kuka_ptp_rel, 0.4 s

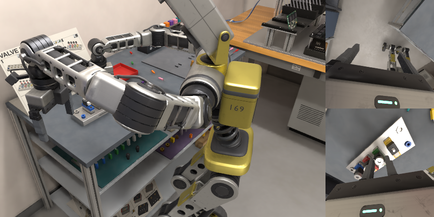R joints 86 23 -86 72 -95 91 100, 537 -118 94, 0 0 -100, -78 -63 0, 30. L joints -14 124 28 95 124 -96 20, 385 383 317, 0 0 -100, 0 -100 0, 110. Torso joints 383. Base. Camera -65 878 805, 24 -77 -59, -95 -30 1

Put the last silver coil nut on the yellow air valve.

R: PTP_REL {A1 1.89, A2 0.54, A3 0.93, A4 0.73, A5 1.19, A6 2.14, A7 0.17}
L: PTP_REL {A1 0.03, A2 0.02, A3 0.01, A4 0.05, A5 0.02, A6 0.00, A7 0.05}
